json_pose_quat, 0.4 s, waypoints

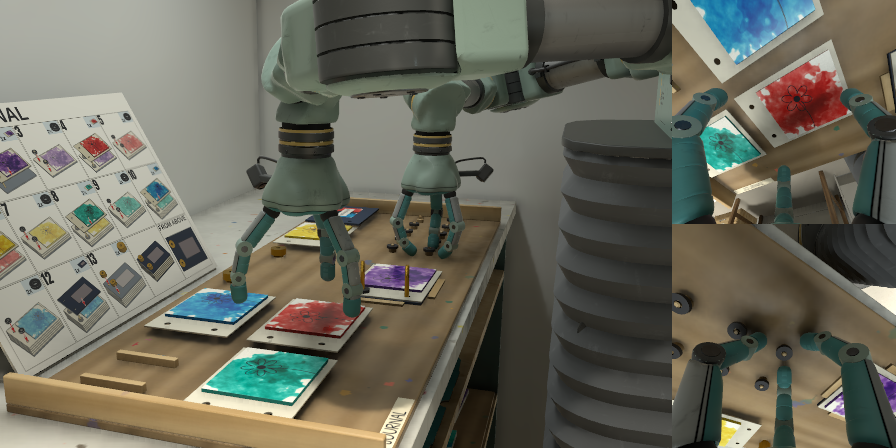R 413 -169 24, 0 0 -100, 0 100 0, 42, tips 0 -30 147, 25 14 147, -25 15 146. L 477 215 68, 0 2 -100, 0 -100 -2, 131, tips 0 73 147, 64 -36 147, -63 -37 147. Base. Camera 201 937 325, 31 -92 -23, -95 -32 0
{"right": {"position": [0.413, -0.169, 0.024], "rotation": [0.001, 0.000, -1.000, 0.000], "gripper": 0.042, "thumb": [0.000, -0.030, 0.147], "index": [0.025, 0.014, 0.147], "middle": [-0.025, 0.015, 0.146]}, "left": {"position": [0.477, 0.215, 0.068], "rotation": [0.009, -1.000, -0.001, -0.002], "gripper": 0.131, "thumb": [0.000, 0.073, 0.147], "index": [0.064, -0.036, 0.147], "middle": [-0.063, -0.037, 0.147]}, "base": [0.000, 0.000, 0.000]}

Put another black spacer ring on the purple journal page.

{"right": {"rotation": [0.002, 0.000, -1.000, 0.000], "gripper": 0.020, "thumb": [0.000, -0.019, 0.146], "index": [0.017, 0.009, 0.146], "middle": [-0.017, 0.010, 0.146]}, "left": {"position": [0.477, 0.214, 0.068], "index": [0.064, -0.037, 0.147]}}
